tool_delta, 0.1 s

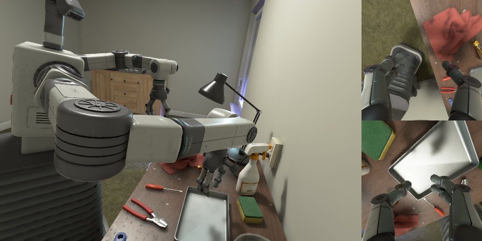R 141 426 528, 1 100 0, -72 1 -69, 38, tips 0 -30 146, 12 25 147, -12 26 147. L -87 323 906, 0 100 0, 82 0 -57, 77, tips 0 52 146, 12 -42 147, -12 -42 147. Camera 1297, 3 35 94, 100 -9 0

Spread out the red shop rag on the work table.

R445488502500500500489t500507498i500491498m500490498 L517507523500500487482t500491500i500512500m500512500
